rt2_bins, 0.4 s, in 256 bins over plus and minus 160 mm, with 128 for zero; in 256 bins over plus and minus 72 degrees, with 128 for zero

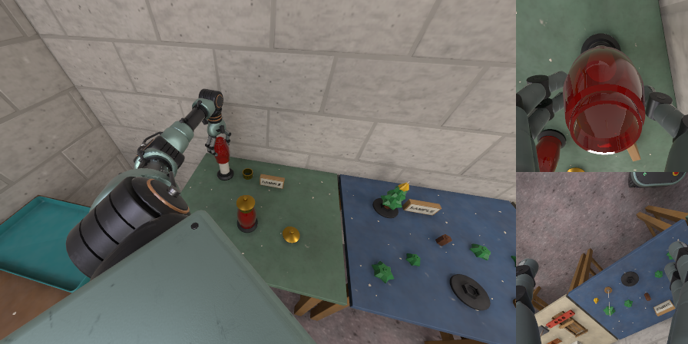R 342 -462 498, 0 0 -100, 0 100 0, 126, tips 0 -75 146, 12 74 147, -12 74 147. L 438 680 182, 1 1 -100, 99 16 1, 69, tips 0 45 146, 12 -41 147, -12 -40 146. Base. Head 47 47. Camera 107 59 740, 46 51 -73, 74 -68 0

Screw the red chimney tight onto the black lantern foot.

0 128 128 128 128 128 128 0 128 128 128 128 128 128 128 128 128 129 127 89 129 128 128 146 128 128 128 128 128 128 128 128 128 128 128 128 128 128
